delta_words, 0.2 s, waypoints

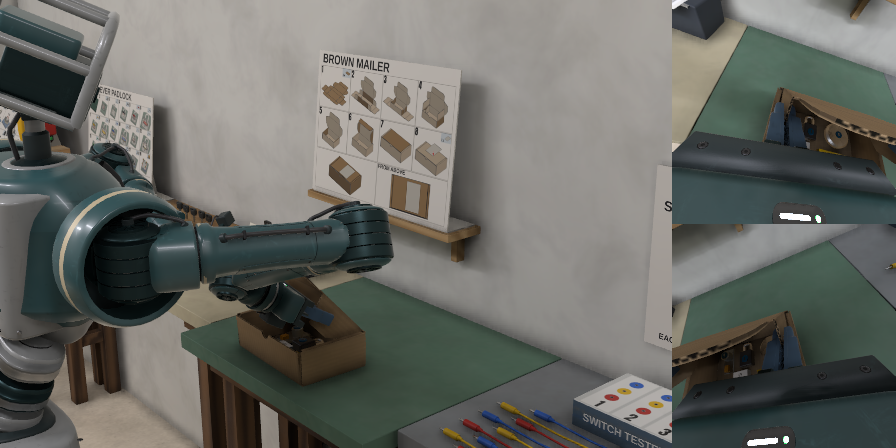R -36 657 1565, 70 54 46, 52 6 -85, 3. L -144 656 1721, 68 54 50, 62 -6 -78, 3. Base. Camera 768, -1 30 95, 100 2 0

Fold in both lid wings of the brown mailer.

R left 4 down 12 near 4 tipaway 3 tipright 5 open 2 L left 5 down 13 near 3 tipaway 4 tipright 5 open 2 B500500500
